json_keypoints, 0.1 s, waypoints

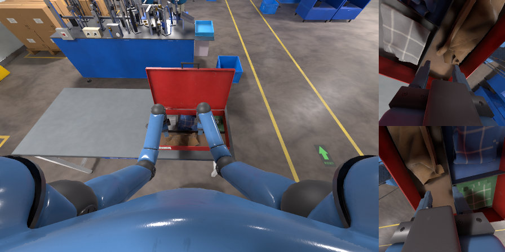R 543 -78 909, 0 0 -100, 100 -9 0, 52. L 533 165 901, -3 -2 -100, -95 -32 4, 57. Base. Head 0 58. Camera 99 0 1671, 53 0 -85, 0 -100 0
{"right": {"points": [543.8, -78.0, 1029.2, 507.6, -74.8, 909.3, 579.3, -81.2, 909.2]}, "left": {"points": [537.5, 168.0, 1021.3, 497.1, 153.1, 902.9, 569.7, 177.6, 899.9]}, "base": [0.0, 0.0, 0.000], "head": [-0.001, 1.013]}

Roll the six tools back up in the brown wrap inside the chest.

{"right": {"points": [544.8, -86.0, 1033.9, 511.7, -83.6, 913.9, 577.6, -88.4, 913.9]}, "left": {"points": [538.5, 159.9, 1021.8, 498.6, 138.4, 904.3, 567.0, 172.7, 899.8]}, "base": [0.1, 0.0, 0.000]}
